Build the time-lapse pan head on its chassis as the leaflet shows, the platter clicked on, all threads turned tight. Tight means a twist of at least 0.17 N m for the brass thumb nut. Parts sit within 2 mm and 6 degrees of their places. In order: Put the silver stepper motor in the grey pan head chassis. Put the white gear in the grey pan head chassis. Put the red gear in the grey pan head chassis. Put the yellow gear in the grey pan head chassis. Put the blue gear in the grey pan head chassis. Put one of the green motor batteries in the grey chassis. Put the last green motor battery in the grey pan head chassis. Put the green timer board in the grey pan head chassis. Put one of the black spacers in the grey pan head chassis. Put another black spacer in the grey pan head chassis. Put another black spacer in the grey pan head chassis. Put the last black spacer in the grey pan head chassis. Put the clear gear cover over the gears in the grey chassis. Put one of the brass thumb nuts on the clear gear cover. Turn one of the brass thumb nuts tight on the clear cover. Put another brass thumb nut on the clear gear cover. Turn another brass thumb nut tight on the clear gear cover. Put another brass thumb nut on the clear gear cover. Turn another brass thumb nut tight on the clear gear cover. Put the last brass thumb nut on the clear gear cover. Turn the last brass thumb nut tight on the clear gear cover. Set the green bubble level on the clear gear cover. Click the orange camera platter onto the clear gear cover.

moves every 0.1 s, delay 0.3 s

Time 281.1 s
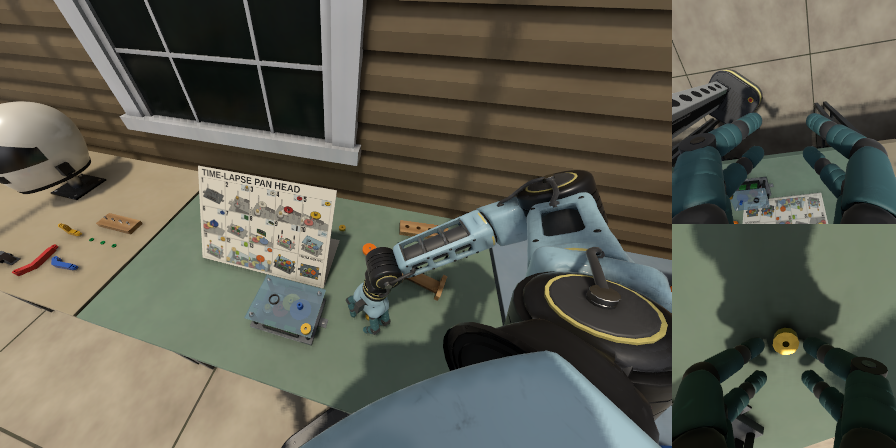C548 R519663311490599492561500420035t519474631i519526631m481526631r481475631e588566317 L374576211500600500410500543040t519528631i519472631m481472631r481527631e405553149 E470548

Rt500501500i500498500m500498500r500502500
Rt500505499i500492498m500491498r500508498
Rt500504500i500496500m500496500r500504500
Rm500496501
Rt500503501i500498501m500497501r500502501
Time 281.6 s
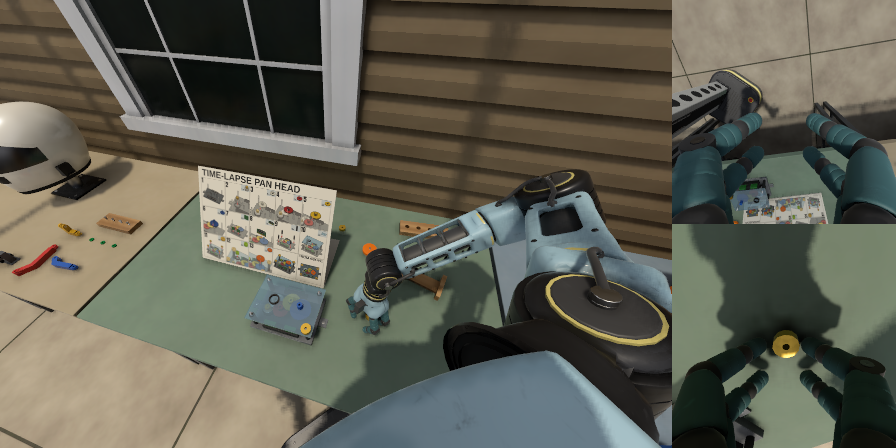C548 R519664311490599493561500420029t519477631i519522630m481522631r481478630e587566318 L374576211500600500410500543040t519528631i519472631m481472631r481527631e405553149 E470548

Rt500504501i500497501m500497501r500503501
Rt500499500i500496500m500497500r500504500
Rt500503498i500495498m500495498r500504498
Rt500508496i500488495m500488495r500511495
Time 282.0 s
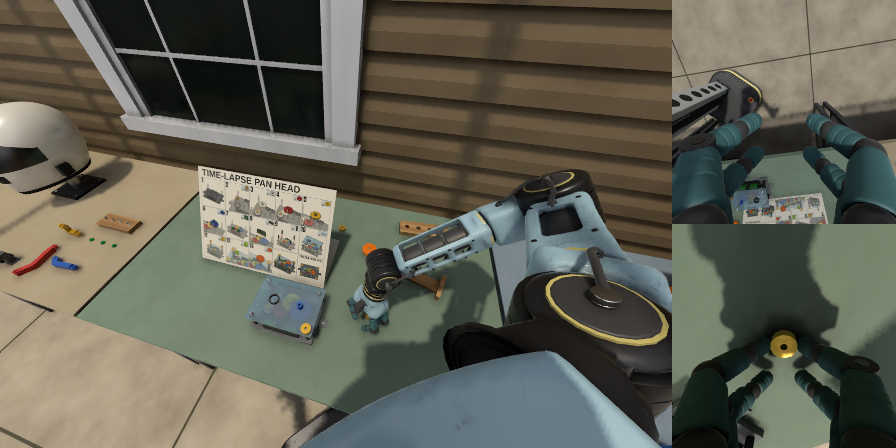C548 R519664311490599493561500420021t519482632i519519631m481517631r481482631e587566318 L374576211500600500410500543040t519528631i519472631m481472631r481527631e405553149 E470548

Rt500514495i500482493m500482492r500516493
Ri500483493
Ri500482493
hold
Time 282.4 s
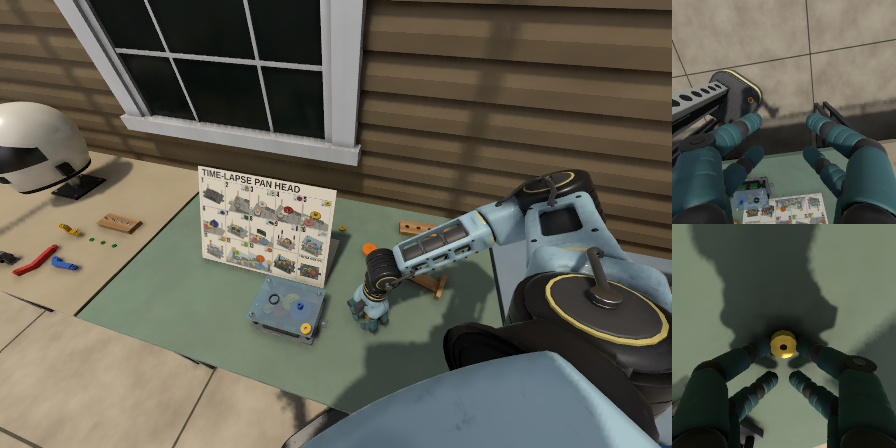C548 R519664311490599493561500420019t519483630i519517630m481507627r481491627e587566318 L374576211500600500410500543040t519528631i519472631m481472631r481527631e405553149 E470548

hold
R501494499
R500487499
R496477500500495500500
R492471501500489500500
R482469503500478500500
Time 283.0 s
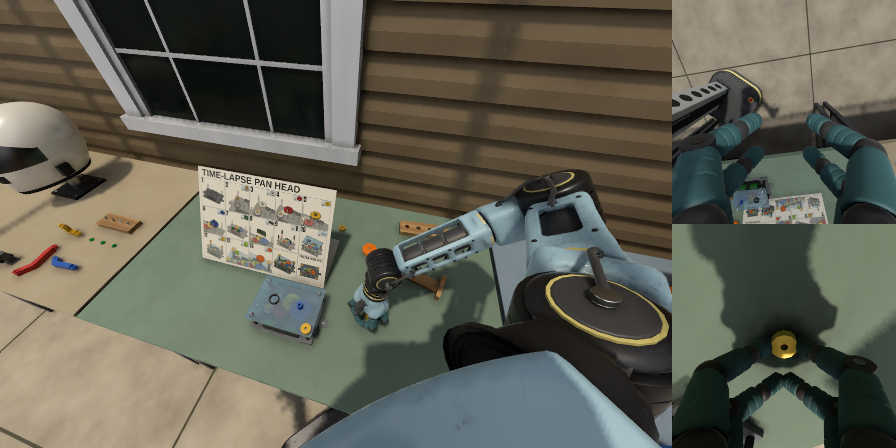C548 R519663311490599493561500420018t519483630i519517630m481505627r481493627e588566317 L374576211500600500410500543040t519528631i519472631m481472631r481527631e405553149 E470548

R474471504500468500500
R466475506500458500500e465493522
R462479508500452500500
R460481510500449500500
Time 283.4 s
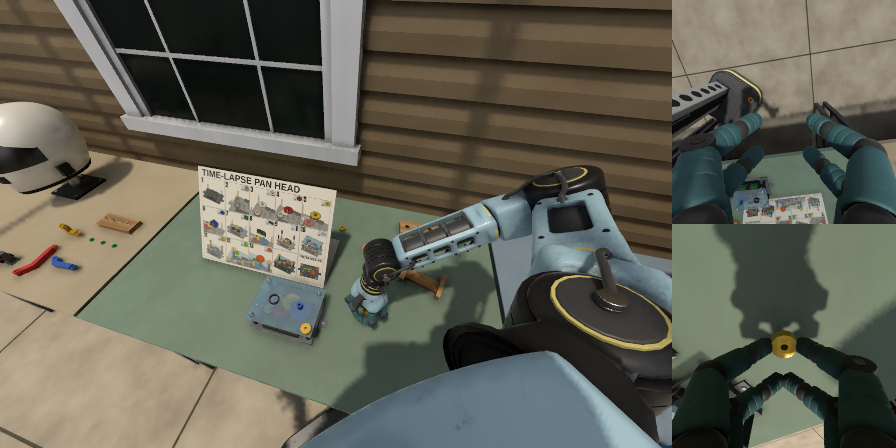C548 R514653312492599491576500435018t519483630i519517630m481505627r481493627e586563319 L374576211500600500410500543040t519528631i519472631m481472631r481527631e405553149 E470548

R460482511499448500500
R462482511499450500500
R466483510500455501500
R473487508500464501500
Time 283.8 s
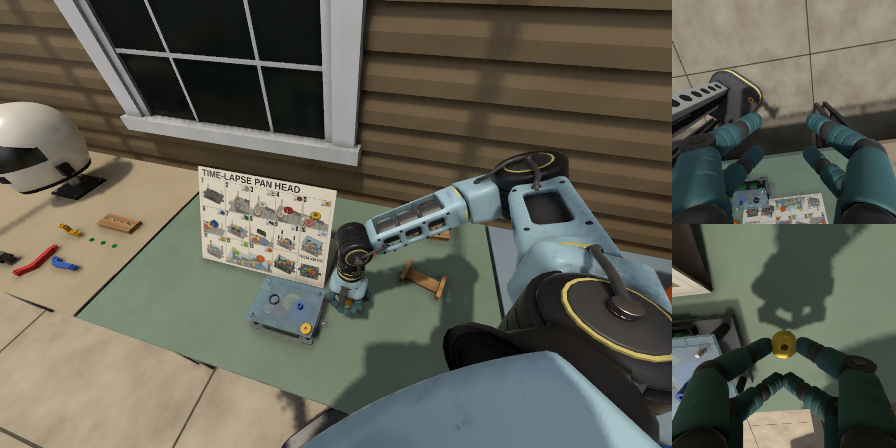C548 R503647315498599489598500479018t519483630i519517630m481505627r481493627e572561327 L374576211500600500410500543040t519528631i519472631m481472631r481527631e405553149 E470548

R481491506500475501500
R490495504500486501500i500481492m500493497
R496497502
hold
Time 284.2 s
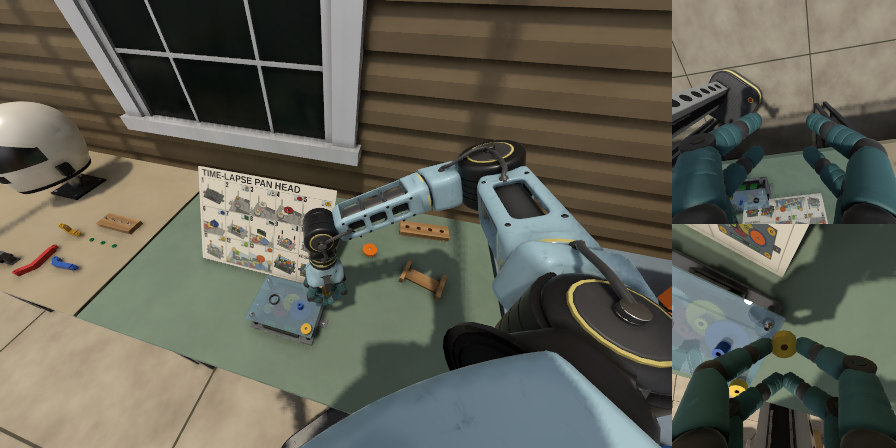C548 R492642318504599488596500528018t519483630i519517630m481505627r481493627e560560330 L374576211500600500410500543040t519528631i519472631m481472631r481527631e406553148 E470548

hold
hold
R501502500
R501505500501500499500
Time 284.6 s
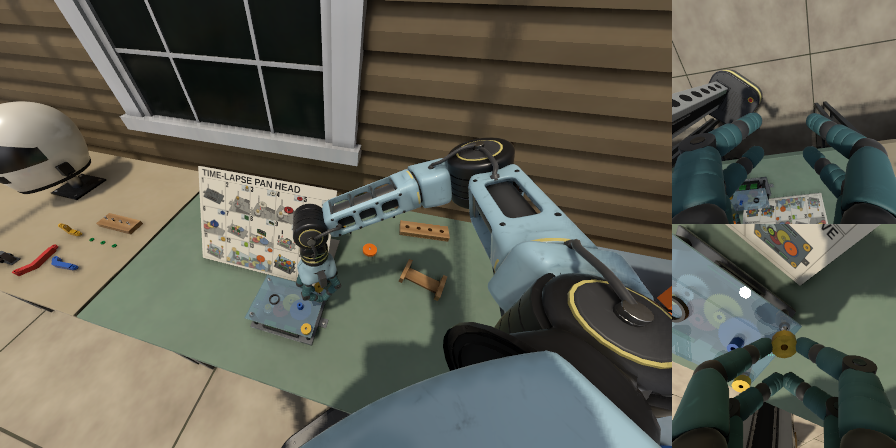C548 R490641319504599489593500536018t519483630i519517630m481505627r481493627e559560330 L374576211500600500410500543040t519528631i519472631m481472631r481527631e405553148 E470548

R501508500
R501510500
R501510500500500500500
R501508499
R501506499
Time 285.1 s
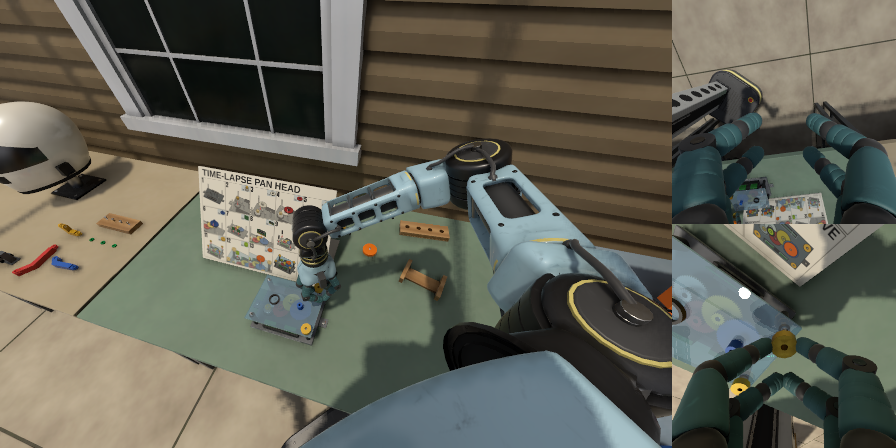C548 R490643319505599489593499536018t519483630i519517630m481505627r481493627e558561330 L374576211500600500410500543040t519528631i519472631m481472631r481527631e405553149 E470548

R501505499
R501503500
hold
hold
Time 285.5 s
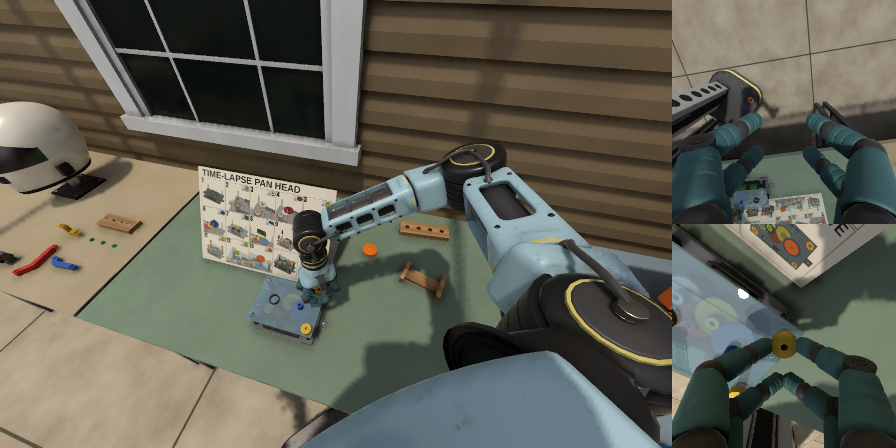C548 R490646319505599489593499536018t519483630i519517630m481505627r481493627e557562330 L374576211500600500410500543040t519528631i519472631m481472631r481527631e405553149 E470548

R499500500500513500500
R497500500500529500500e502499500
R494500500500548500500
R492500501501562500500
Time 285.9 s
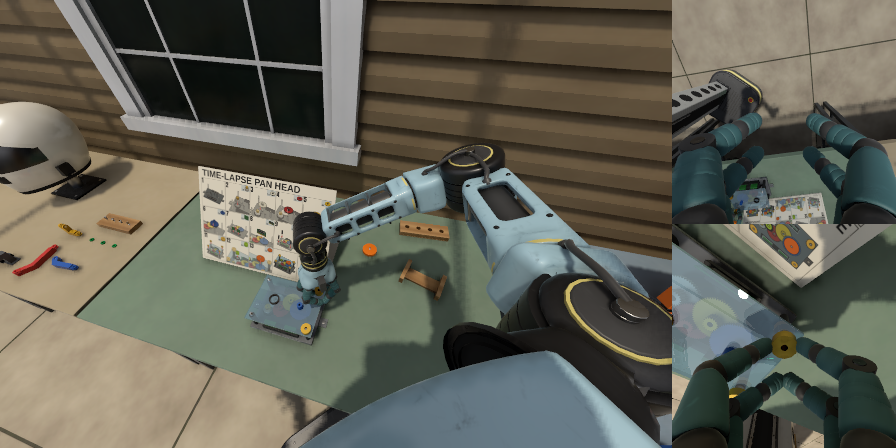C548 R489646319505599489593499536018t519483630i519517630m481505627r481493627e557562330 L374576211500600500410500543040t519528631i519472631m481472631r481527631e405553149 E470548

R491500502501571500500
R492500504501575501500
R493500507501576501500
R494500508500576501500e507504498
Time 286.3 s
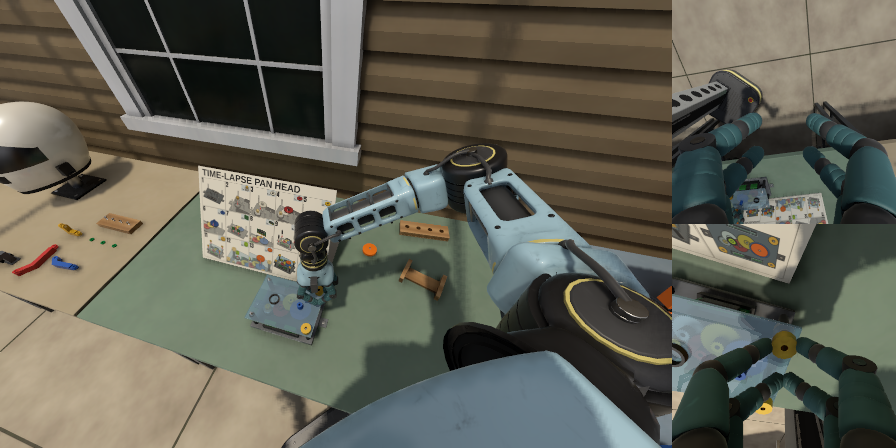C548 R487646319499599488598499481018t518484630i519518630m481505627r481493627e559563330 L374576211500600500410500543040t519528631i519472631m481472631r481527631e405553149 E470548

R496500509500576501500e506504498
R498500510500576500500e504505498
R501500510501576500500e503506498
R503500510501576500500e502507498
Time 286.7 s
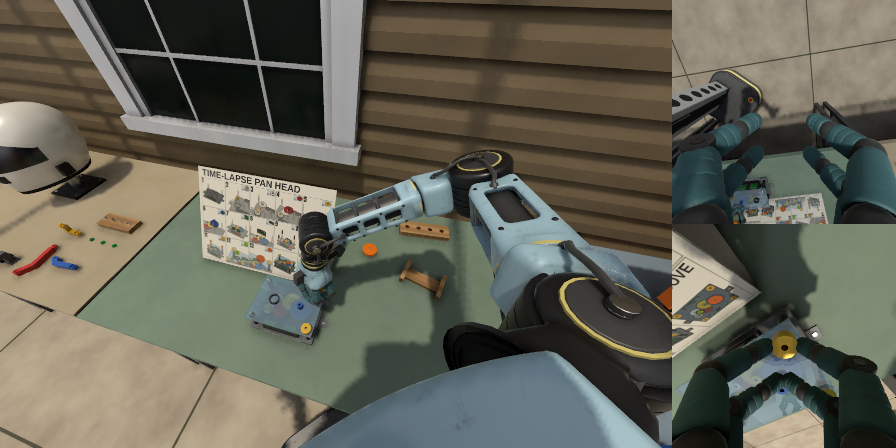C548 R484646322489599495538500408018t518484630i519518630m481505627r481493627e562565329 L374576211500600500410500543040t519528631i519472631m481472631r481527631e405553149 E470548

R505500509501576500500e501508498
R507500508501574501500e500508498
R507500506501565501500
R507500504501553501500
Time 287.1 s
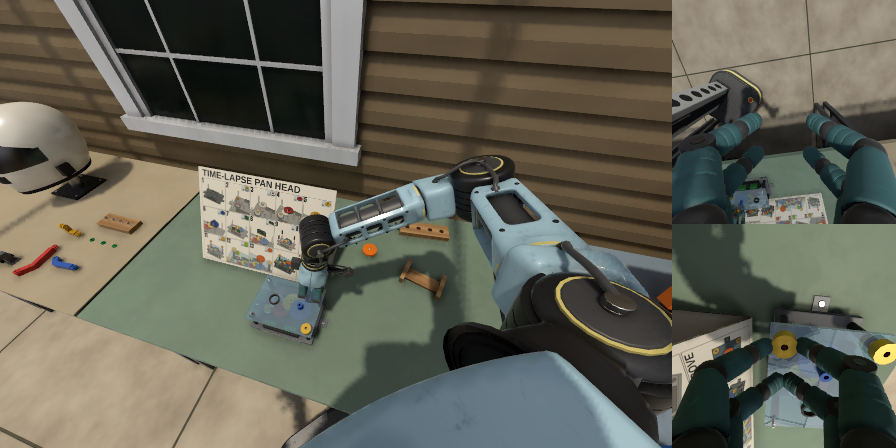C548 R484646325489599504463500407018t519484630i519518630m481505627r481493627e562567328 L374576211500600500410500543040t519528631i519472631m481472631r481527631e405553149 E470548

R505500502500533500500
R503500501500517500500
hold
hold
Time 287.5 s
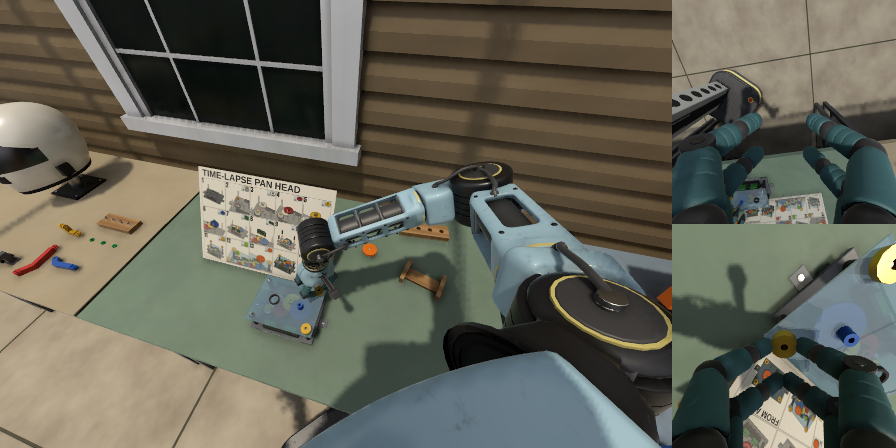C548 R486646327494599511411500455018t519483630i519517630m481505627r481493627e562570328 L374576211500600500410500543040t519528631i519472631m481472631r481527631e405553149 E470548

hold
hold
R499500499500487500500t500505498i500490496m500496498r500504498
R497501498500472499500t500499500i500499500m500501500r500501500
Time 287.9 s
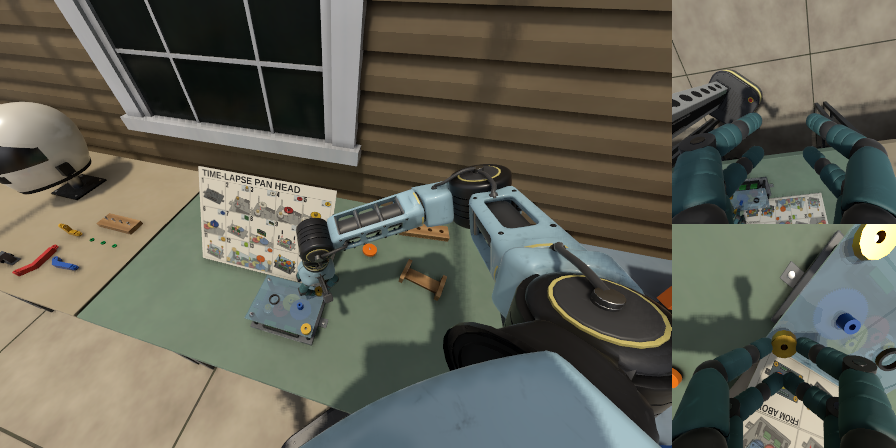C548 R487646327495599511407500463018t519483630i519517630m481505627r481493627e562570328 L374576211500600500410500543040t519528631i519472631m481472631r481527631e405553149 E470548

R495501496500453499500t500498500i500502500m500502500r500498500
R494501494500439500500t500496500i500504500m500504500r500496500e499490503
R495500492500430500500i500504500r500496500
R497499491500426501500
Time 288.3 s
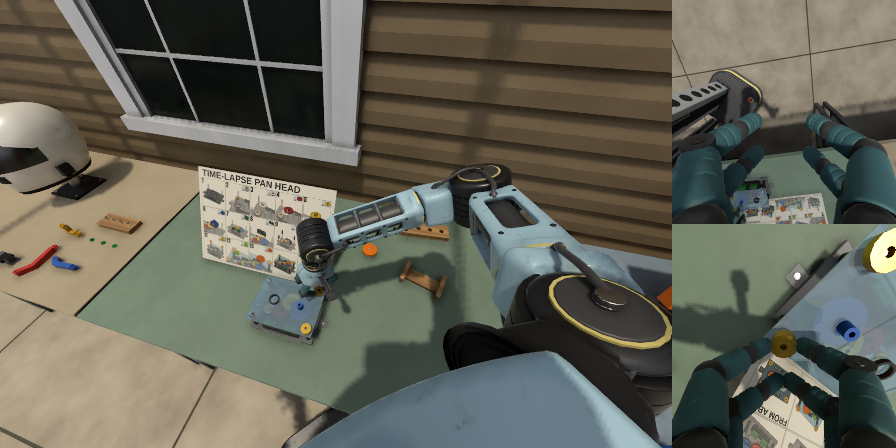C548 R485647326492599509426500433022t519481630i519519630m481507627r481492627e562569328 L374576211500600500410500543040t519528631i519472631m481472631r481527631e405553149 E470548

R499499490499425500500t500501500i500501500m500506501r500495501
R501499489499425500500t500500501m500509502r500493502
R503499489499425500500m500510503r500492503e497493502
R505499490499425501500t500499501m500509503r500492503e496493502
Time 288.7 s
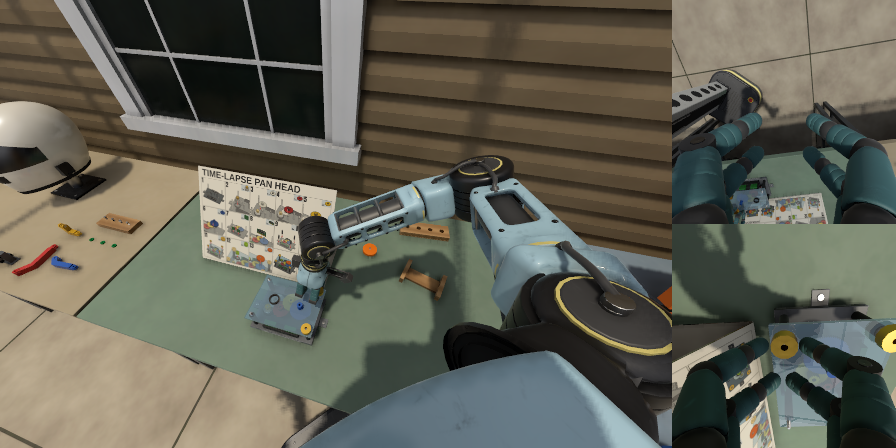C548 R484646323488599501490500400027t519479630i519522630m481510627r481488627e562566329 L374576211500600500410500543040t519528631i519472631m481472631r481527631e405553149 E470548

R507499491499425501500t500499500e494493502
R509500493499426500500i500501501e493492503
R511500495500426500500m500502501r500498501e493494502
R511499497500425500500e493495502
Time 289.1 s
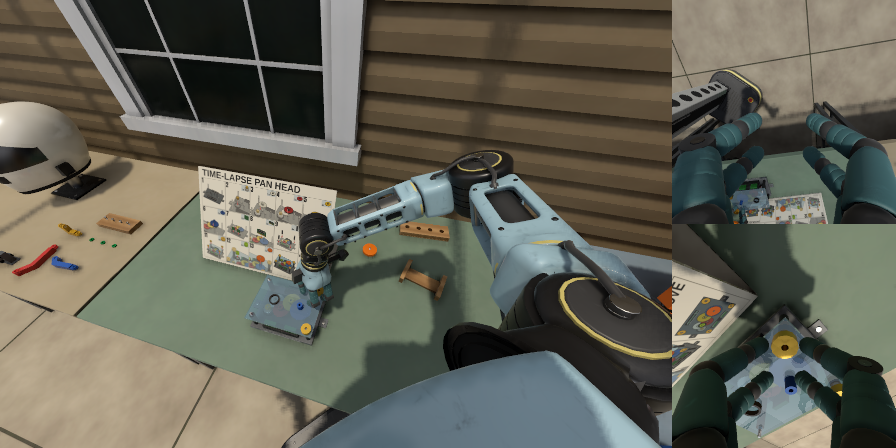C548 R485646320492599492570500428028t519478631i519522630m481520630r481480630e561564329 L374576211500600500410500543040t519528631i519472631m481472631r481527631e405553149 E470548

R512499499499425500500m500501500e492494502
R512500501499425500500e491494502
R511500504499425500500e491494502
R510499506499425500500e492492502
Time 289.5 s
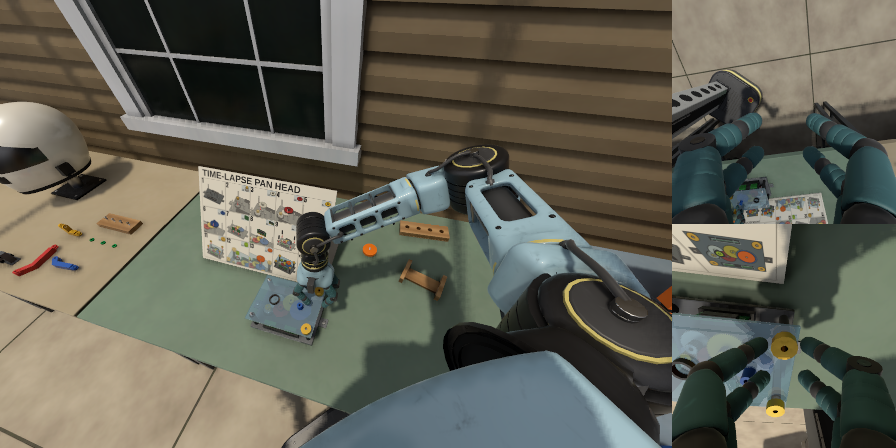C548 R489647319503599489598499518029t519478631i519523631m481522631r481478631e558562330 L374576211500600500410500543040t519528631i519472631m481472631r481527631e405553148 E470548

R508499508499425500500
R506499508499425500500
R504500509500426500500
R502500510500426500500
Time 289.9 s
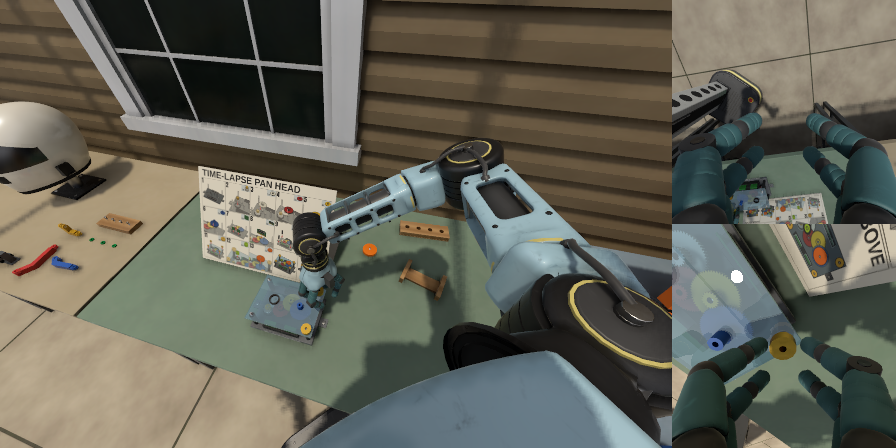C548 R492646321510599493559500581029t519478631i519523631m481522631r481478631e555560331 L374576211500600500410500543040t519528631i519472631m481472631r481527631e405553148 E470548

R500500510500426500500e496492501
R498499510499427500500t500505500i500494500m500495500r500505500e496490501
R497499508499436500500e497489501
R497499505500451500500t500505500i500494500r500505500e499492501
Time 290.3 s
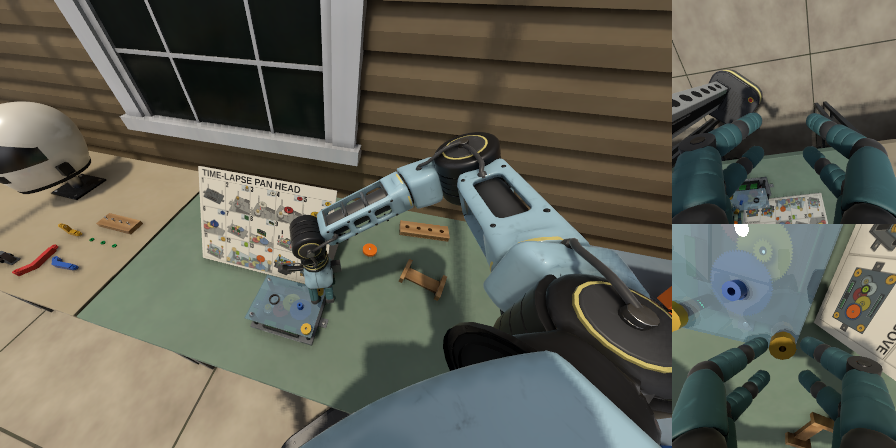C548 R492647325512599505467499594029t519478631i519523631m481522631r481478631e554558331 L374576211500600500410500543040t519528631i519472631m481472631r481527631e405553149 E470548

R500500502500481500500t500501499i500498499m500499499r500502499 Le500498500
R502500499500511500500t500505498i500492497m500494498r500507497
R505500495500540500500t500510496i500485494m500487495r500514494
R506500492501559500500t500513495i500482492m500483493r500517493
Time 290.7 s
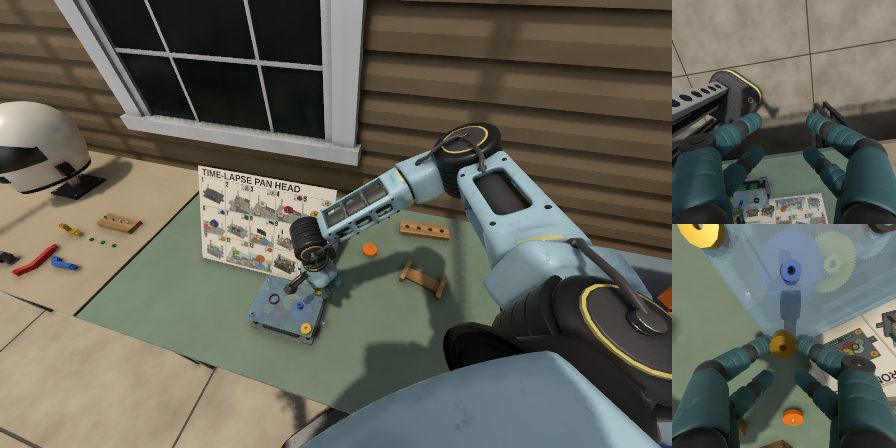C548 R491645326508599509426500567021t519481631i519518632m481518631r481483631e553554331 L374575211500600500410500543040t519528631i519472631m481472631r481527631e405552149 E470548

R505499490501570500500
R503499489500574500500t500513496i500482493m500492497
R500499489500574500500
R498499489500575500500
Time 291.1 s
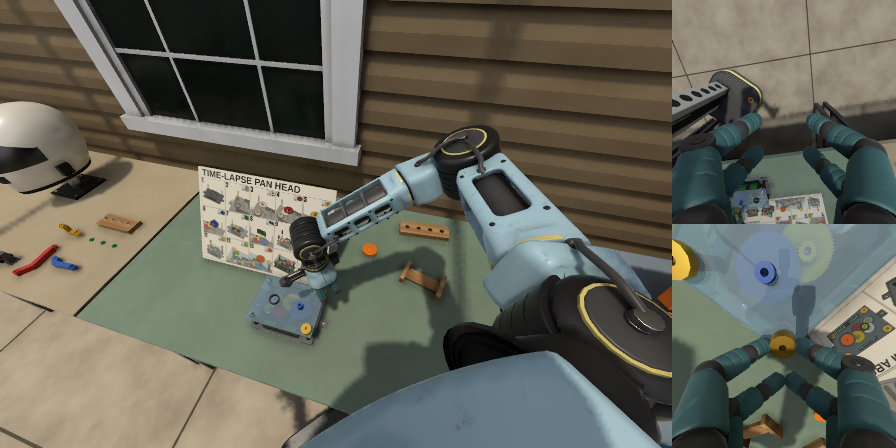C548 R493647324512599502485500599018t519482630i519516630m481507626r481495626e553557331 L374576211500600500410500543040t519528631i519472631m481472631r481527631e406552148 E470548

R496499491501575500500i500481492
R494499492501575500500
R492500494501575500500e506504499
R491500495501575500500
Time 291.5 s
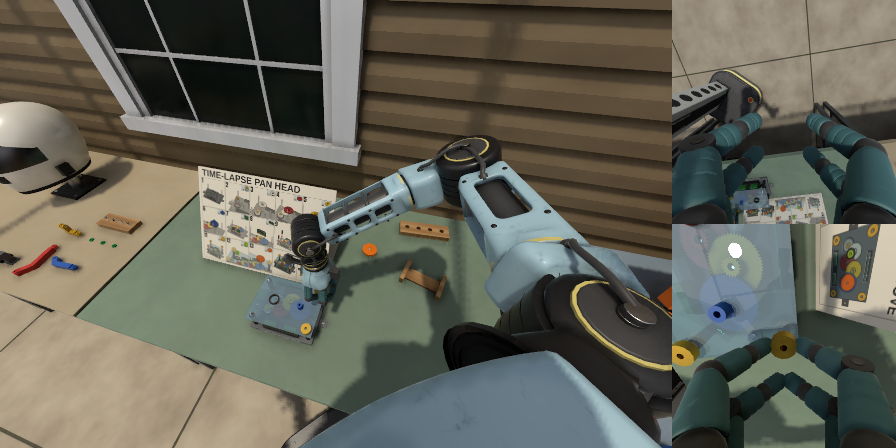C548 R492646320510599493557500582018t519483631i519517631m481507627r481494626e555560331 L374576211500600500410500543040t519528631i519472631m481472631r481527631e406552148 E470548

R490499498501575500500t500511496i500482493m500495498r500505498
R490499500501574500500i500483493
R490499502500574501500t500510496m500496498r500504498
R491499504501575501500i500484493
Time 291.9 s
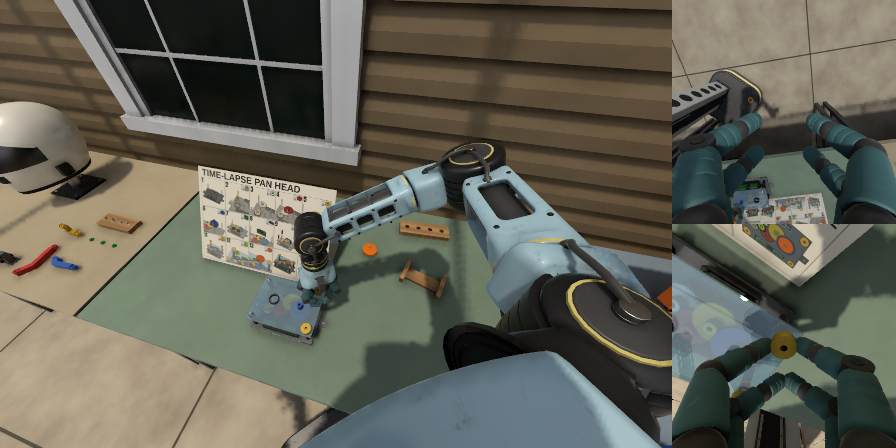C548 R488646319502599488600499510018t518483631i519517631m481507627r481494626e558562330 L374576211500600500410500543040t519528631i519472631m481472631r481527631e405552149 E470548

R493499507501575501500t500509497i500484494m500497499r500503499
R494499508501575500500i500482493m500496498r500504499e506504498
R496499509500575500500t500510497m500495498r500505498e503502499
R498500510501575500500
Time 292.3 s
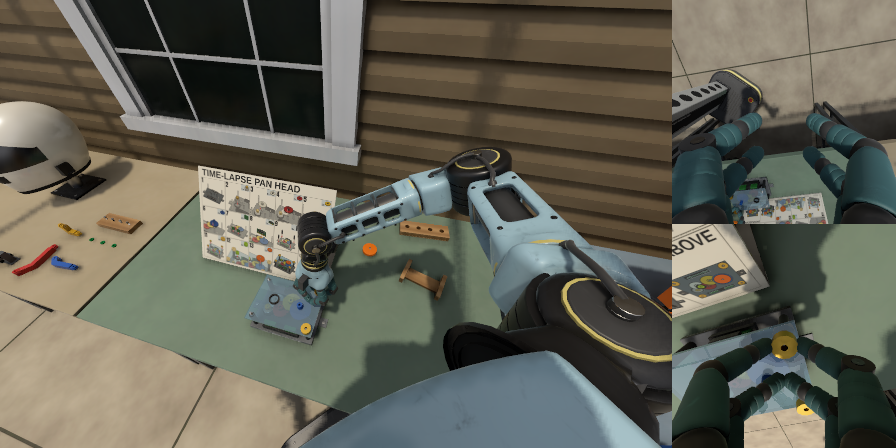C548 R485646320492599492572500430018t518483630i519517631m481507627r481494627e561564329 L374576211500600500410500543040t519528631i519472631m481472631r481527631e405552148 E470548

R500500511501574500500t500509497i500483494m500496499r500504499
R502499510501574500500t500508497i499485494m500498499r500502499
R505499510501575501500t501506498i499487495m500499500r500501500
R507499509501573501500i499488496m500501500r500499500e500508498
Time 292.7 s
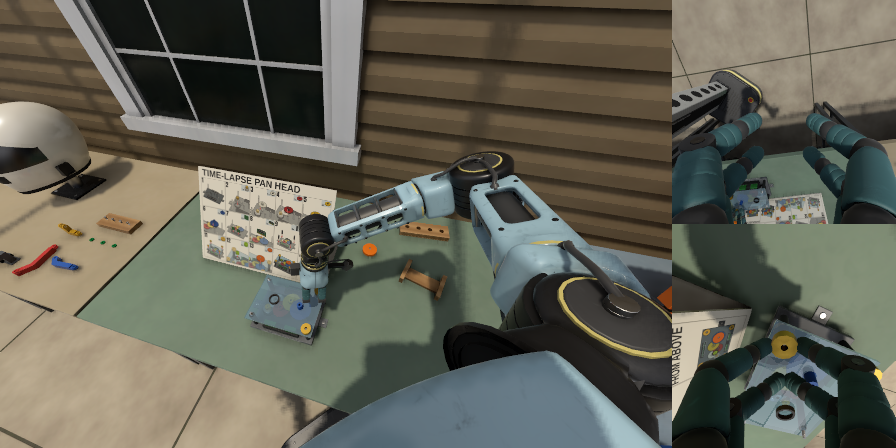C548 R484646323489599501493500400018t518484631i519518631m481507627r481494627e562566329 L374576211500600500410500543040t519528631i519472631m481472631r481527631e405552149 E470548

R507499507501564500500t500505498i499489496m500502500r500498500e498506499
R506499504501552500500i499490496e497505499
R505500502500533500500i499489496
Rt500509497i499485494m500496498r500504498
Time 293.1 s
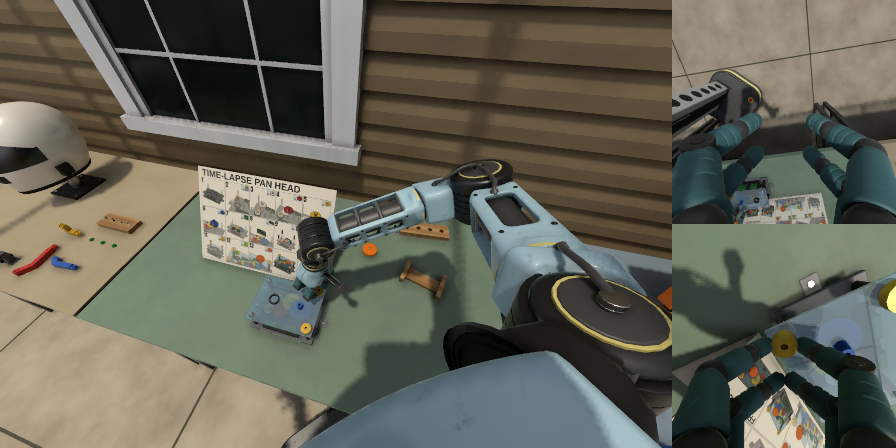C548 R485646327493599510422500438018t519483631i519518631m481508628r481493628e562569328 L374576211500600500410500543040t519528631i519472631m481472631r481527631e405552149 E470548

Rt500512496i499481493m500492497r500508497
Rt500513495i499481492m500491496r500508496
R501499500t500513495i499480492m500492497r500508497
Ri499481492m500493497r500507497
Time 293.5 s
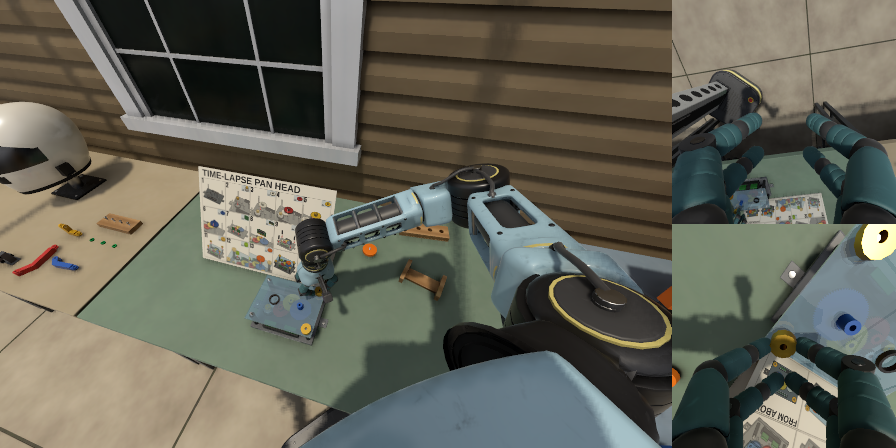C548 R486647327495599511407500463018t518483631i519517631m481507627r481494627e562570328 L374576211500600500410500543040t519528631i519472631m481472631r481527631e406552148 E470548

R500499500500493500500t500506498i500490497m500497499r500503499
R499499499500480500500t500499500i500499500m500500499r500500499
R497499497500463500500t500498500i500502500m500502500r500498500
R495499495500446500500t500496500i500504500m500504500r500496500
R495500492500434500500t500496500i500504499m500504500r500496500e500489503
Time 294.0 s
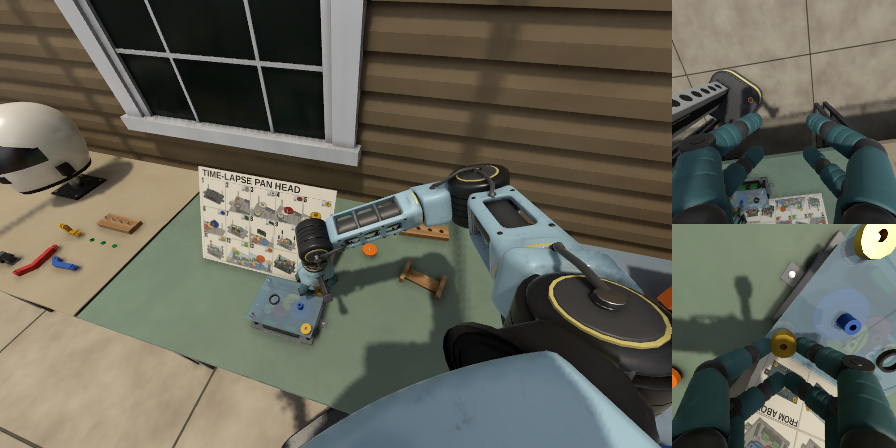C548 R486647327495599511409500459018t519483631i519517631m481507627r481494627e562570328 L374576211500600500410500543040t519528631i519472631m481472631r481527631e406552148 E470548

R496500490499428500500
R498500489499426500500t500499500
R500499489499426500500m500507502r500492502
R503499490499426501500m500508503r500490503
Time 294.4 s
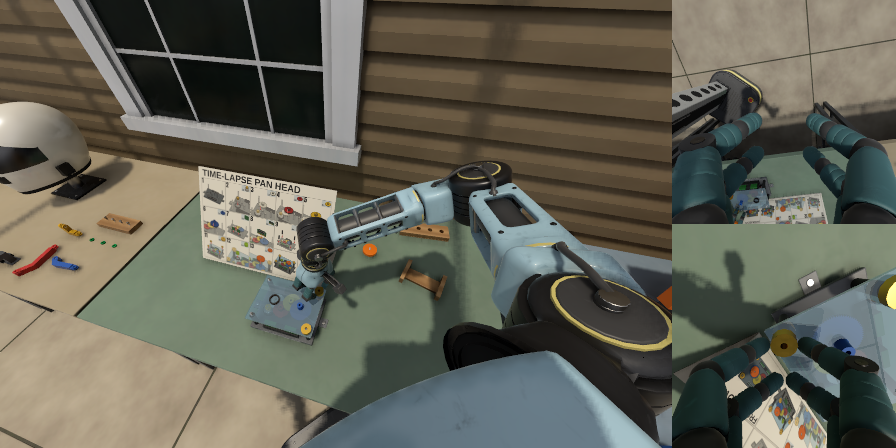C548 R484647325490599506450501414027t519478631i519521631m481511627r481491627e562567329 L374576211500600500410500543040t519528631i519472631m481472631r481527631e406552148 E470548

R505499490499425501500m500509503r500490503e496492502
R507499491499425501500
R508499492500425500500m500504501r500496501
R509500493500425500500i500500501r500498501
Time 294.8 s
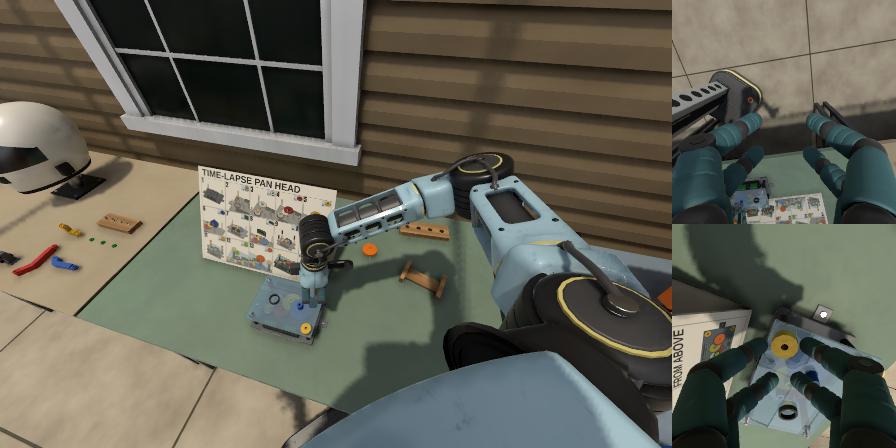C548 R484646322489599496533500405029t519478631i519522630m481517629r481483629e561565329 L374576211500600500410500543040t519528631i519472631m481472631r481527631e406552148 E470548

R511500495500425500500m500502501r500498501
R511500498499425500500
R512499500499425500500e491494502
R511499503499425500500e490492502
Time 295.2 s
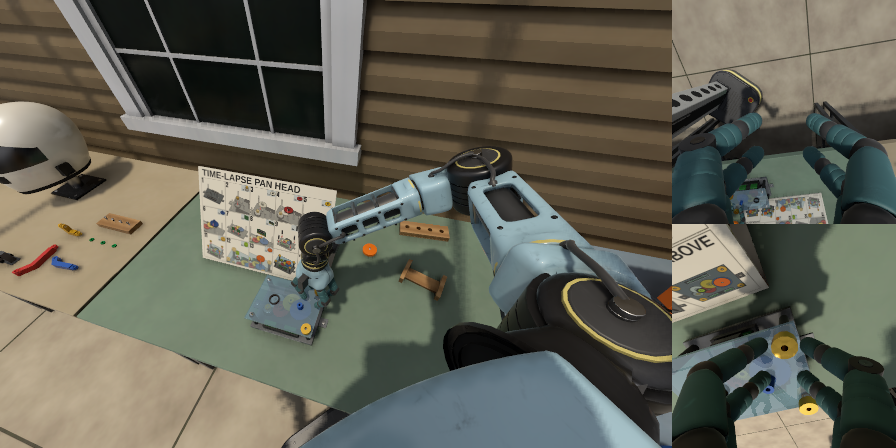C548 R486647319496599489593500464029t519478631i519523631m481521630r481478630e559563330 L374576211500600500410500543040t519528631i519472631m481472631r481527631e406552148 E470548

R510499505499425500500e491492502
R509499507499425500500e491492502
R508500508499426500500e492492502
R505499509499426500500
